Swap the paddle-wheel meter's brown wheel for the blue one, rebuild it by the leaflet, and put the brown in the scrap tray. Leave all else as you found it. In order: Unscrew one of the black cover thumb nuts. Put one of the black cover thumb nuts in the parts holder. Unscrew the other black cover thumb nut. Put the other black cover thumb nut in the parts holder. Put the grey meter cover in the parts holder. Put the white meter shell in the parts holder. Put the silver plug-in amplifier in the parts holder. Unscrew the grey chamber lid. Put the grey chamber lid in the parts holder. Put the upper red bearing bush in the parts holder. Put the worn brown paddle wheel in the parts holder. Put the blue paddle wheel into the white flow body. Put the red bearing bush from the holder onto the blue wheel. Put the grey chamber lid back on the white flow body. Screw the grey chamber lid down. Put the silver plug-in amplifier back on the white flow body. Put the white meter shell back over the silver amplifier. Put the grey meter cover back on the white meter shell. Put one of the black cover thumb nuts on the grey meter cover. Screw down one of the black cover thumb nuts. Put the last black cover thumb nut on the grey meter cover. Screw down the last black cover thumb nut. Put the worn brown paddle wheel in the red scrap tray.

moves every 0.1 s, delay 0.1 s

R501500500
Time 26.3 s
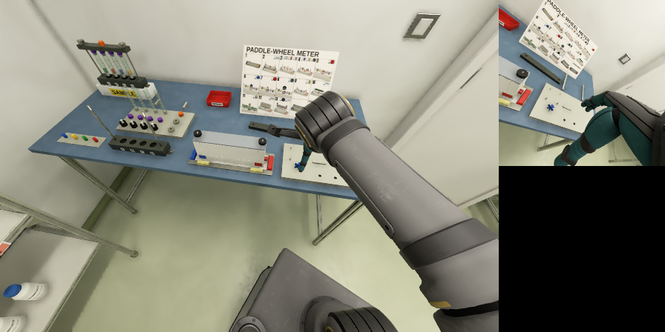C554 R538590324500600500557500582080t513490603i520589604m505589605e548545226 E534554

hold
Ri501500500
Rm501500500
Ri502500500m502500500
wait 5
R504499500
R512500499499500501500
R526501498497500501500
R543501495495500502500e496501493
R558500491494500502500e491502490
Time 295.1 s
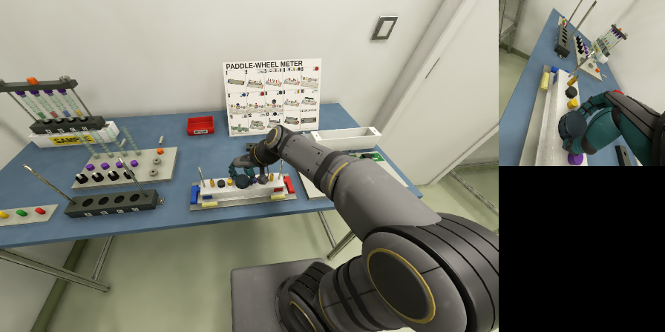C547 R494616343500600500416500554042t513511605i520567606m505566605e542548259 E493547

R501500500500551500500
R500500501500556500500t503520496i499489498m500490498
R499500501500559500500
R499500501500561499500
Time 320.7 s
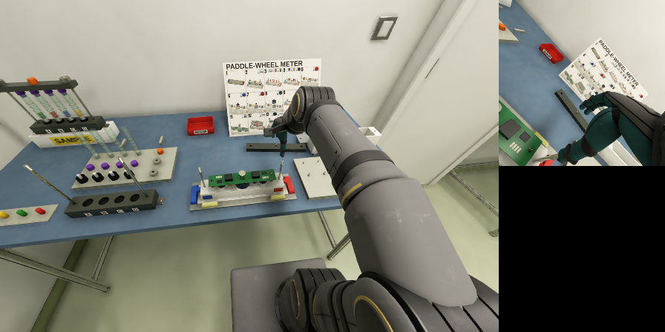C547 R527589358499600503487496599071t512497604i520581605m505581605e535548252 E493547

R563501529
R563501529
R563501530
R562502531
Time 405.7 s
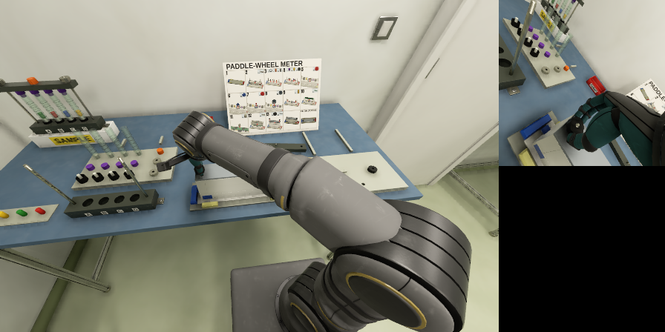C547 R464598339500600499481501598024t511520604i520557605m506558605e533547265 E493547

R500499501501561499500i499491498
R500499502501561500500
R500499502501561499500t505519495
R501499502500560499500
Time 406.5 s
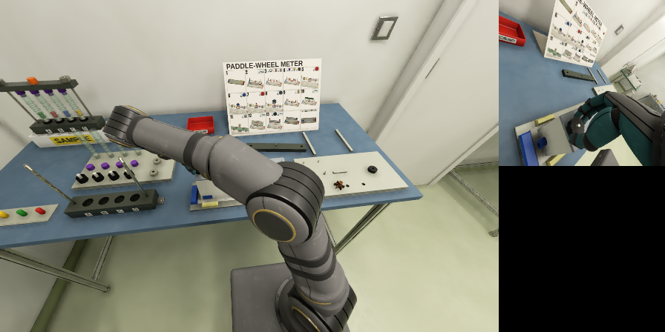C547 R464598339500600500588500548022t508522604i521556605m505557605e510556285 E493547

hold
Rt510518495
hold
Rt508514496i498494498m500493497
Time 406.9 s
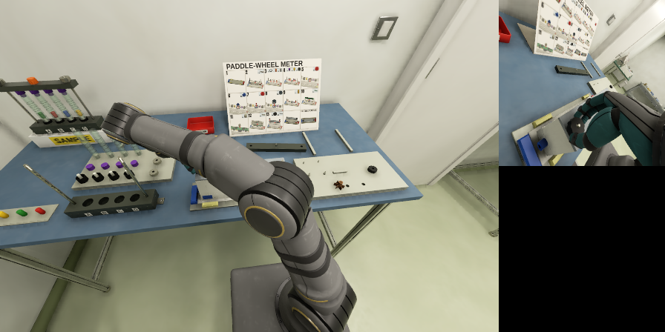C547 R464598339500600500590500544023t509521604i520556605m505557605e509556286 E493547

Rt502505499i499498499m500498499
Rt499500500i500501500m500501500
Rt499499500i500501500m500501500
Rt500498500i500502500m500502500
Rt501498500i500503500m500502500
Rt501494500i500506500m500505500
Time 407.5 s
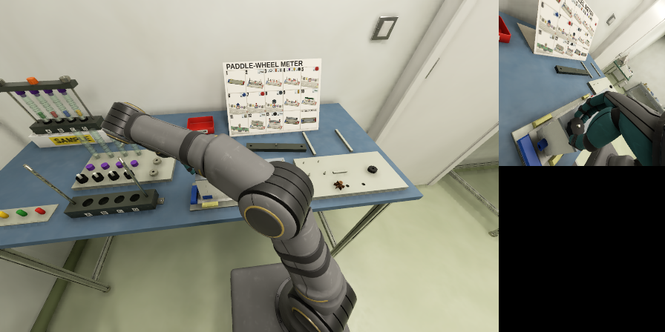C547 R464598339500600500590500544027t508519604i521558605m505559605e509556286 E493547

Rt503495500
Rt503497500
Rt503499500
Ri499501500
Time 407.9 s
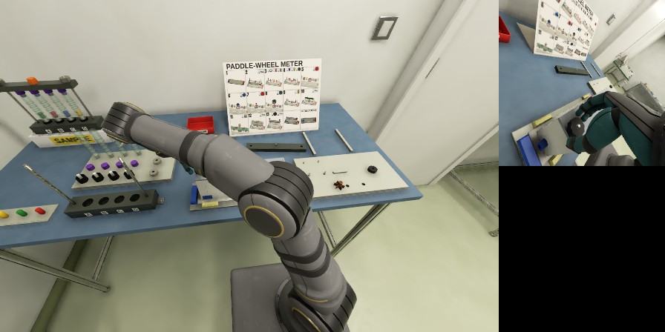C547 R464598339500600500590500544036t512515604i520564605m505564605e509556286 E493547

hold
Rt501500500
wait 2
R501500501500492500500
R501500501500483500500
R502499500500471500500
R502499500500463500500t500503500i500498500m500497500
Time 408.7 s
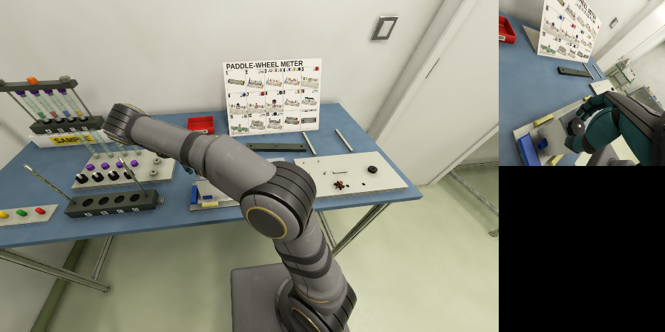C547 R464598339500600500584500554036t512515604i520564605m505564605e513554283 E493547

R501499500500461500500t500505500i500496500m500495500
R501499500500466500500
R501499500500478500500t500504500i500496500m500495500
R501499501500491500500t500501500i500496500m500495500
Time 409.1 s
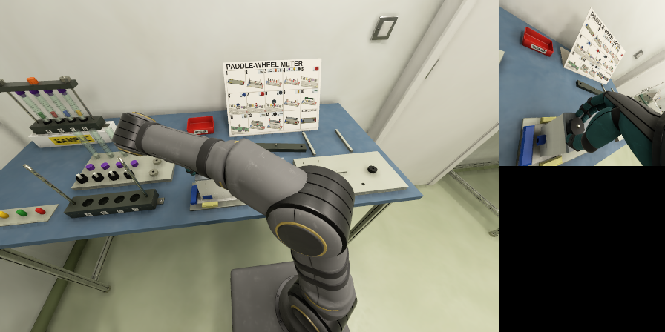C547 R464598339500600500552500585028t513519604i520560605m505559605e521550276 E493547

R501500501500505500500t500499500i500496500m500495500
R501500501500517501500i500496500m500500499
R501500501500529501500i500496500m500501500
R500500500500537500500t500504499i500499500m500498499
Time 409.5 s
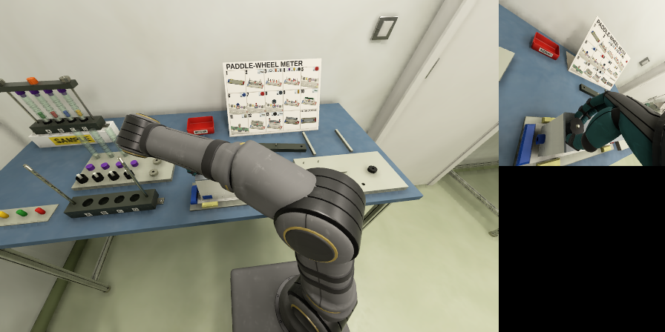C547 R464598339500600500560500580027t513517604i520556605m505557605e518551279 E493547

R500500500500539500500t501511498i499497499m500493499
R501500500500534499500t501518496i499493498m500490497
R501500500500522500500t502518495i499492497m499489496
Rt503518495m499487495
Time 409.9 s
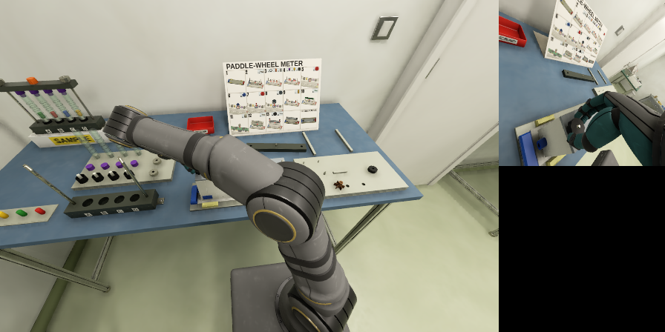C547 R464598339500600500588500548023t511521604i520555605m506557606e510556285 E493547

Rt505518495i499492498
hold
hold
Rt504513497i498495499m499491497
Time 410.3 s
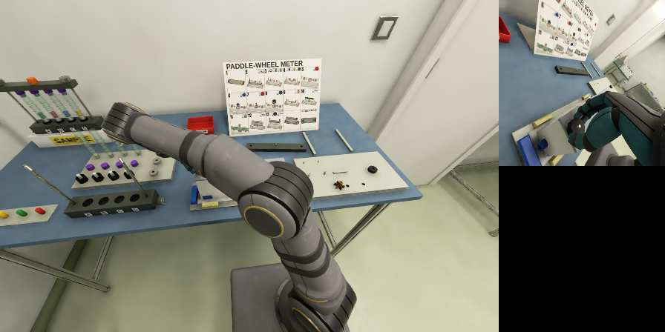C547 R464598339500600500590500544022t510521604i521554605m505557605e509556286 E493547

Rt501505499i499498499m500497499
Rt500499500i500501500m500501500
Rt500499500i500501500m500501500
Rt500498500i500502500m500502500
Rt500498500i500502500m500502500
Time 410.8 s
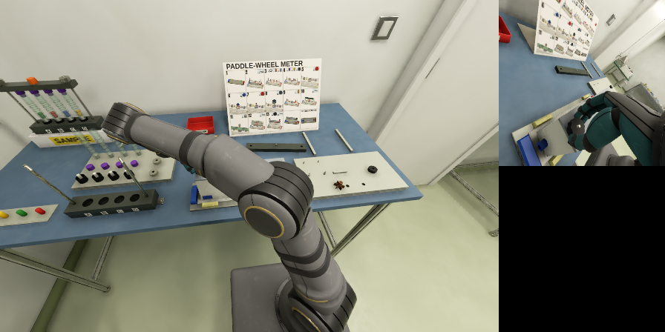C547 R464598339500600500590500544027t510519604i521557605m505559606e509556286 E493547

Rt501495500i500506500m500506500
Rt502496500i500507500m500505500
Rt502498500
hold
Rt501500500
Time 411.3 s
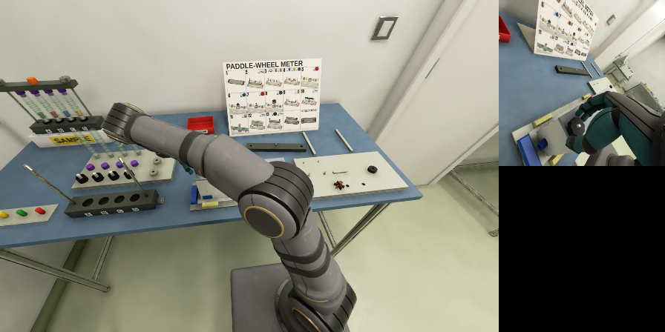C547 R464598339500600500590500544036t511515604i521564605m505564606e509556286 E493547

Ri499500500
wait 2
R501499500500490500500
R501499501500479500500
R502499500500463500500
R502499501500452500500t501502500i500498500m500496499
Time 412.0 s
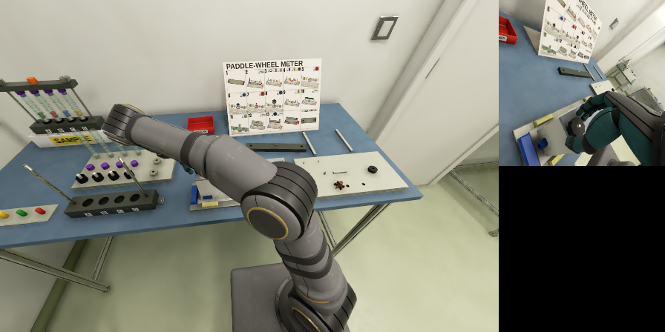C547 R464598339500600500583500556036t512515604i520564605m505564606e513554283 E493547

R501499500500450500500t501504500i500496500m500494499
R501499500500457500500i500496500
R501499500500472500500t500504500i500496500m500495500
R501499501500488500500i500496500m500496500
